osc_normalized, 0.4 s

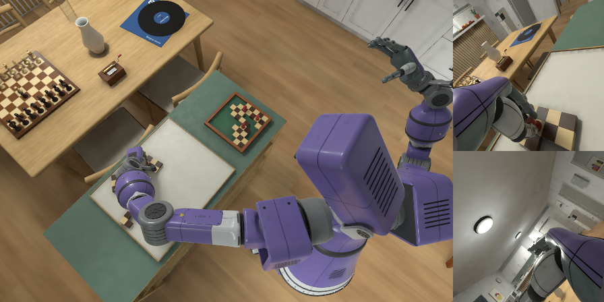R 414 -200 546, 0 99 16, 97 -4 24, 96, tips 15 -12 123, 21 106 124, 4 106 125, -13 107 122. L 411 613 49, -1 0 -100, -99 -10 1, 8, tips 14 -33 125, 24 -56 127, 7 -56 125, -10 -38 60. Base. Camera 5 338 1134, 34 -8 -94, -18 -98 2

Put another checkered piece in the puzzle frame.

[0.000, 0.000, 0.000, 0.000, 0.000, 0.000, -1.00, 0.000, 0.000, 0.000, 0.000, 0.000, 0.000, 0.000, 0.000, 0.000, 0.000, 0.000, 0.000, 0.000, 0.001, 0.148, 0.000, 0.000, 0.000, 1.00, 0.000, 0.000, 0.000, 0.000, 0.000, 0.000, 0.000, 0.000, 0.000, 0.000, 0.000, 0.000, 0.000, 0.000, 0.000]
